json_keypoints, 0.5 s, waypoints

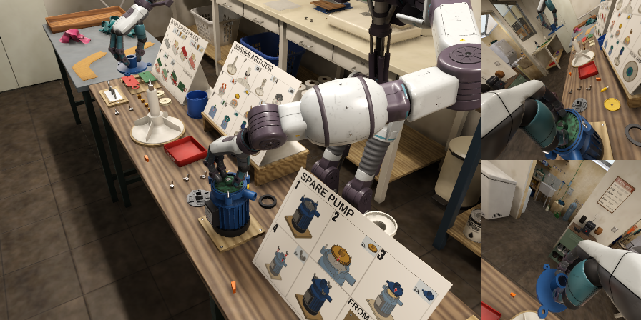R 784 -379 357, 7 0 -100, 100 0 7, 23, tips 22 37 153, 34 80 155, 8 80 154. L 779 177 190, 3 -6 -100, -34 94 -7, 28, tips 21 -34 153, 34 -82 155, 9 -83 155. Base. Camera 1249 901 879, -47 -66 -59, -81 59 -2
{"right": {"points": [775.8, -378.8, 477.2, 762.6, -378.9, 356.0, 805.3, -378.8, 358.9], "thumb": [21.7, 36.8, 152.8], "index": [34.1, 80.4, 154.8], "middle": [8.1, 79.6, 154.1]}, "left": {"points": [776.1, 184.3, 309.6, 771.0, 199.6, 188.2, 787.5, 154.4, 191.4], "thumb": [20.8, -33.7, 152.6], "index": [33.5, -82.1, 154.6], "middle": [9.0, -82.7, 155.0]}, "base": [0.0, 0.0, 0.000]}

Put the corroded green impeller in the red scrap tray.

{"right": {"points": [776.1, -378.4, 479.8, 770.6, -378.4, 359.1, 798.3, -378.3, 361.1], "thumb": [24.0, 64.1, 143.6], "index": [31.0, 63.4, 149.0], "middle": [8.2, 67.2, 148.9]}, "left": {"points": [775.9, 185.0, 308.2, 773.2, 193.6, 187.4, 784.8, 161.5, 189.7], "thumb": [21.2, -40.6, 153.5], "index": [33.5, -74.1, 154.6], "middle": [9.0, -72.7, 154.4]}, "base": [0.2, -0.2, 0.000]}
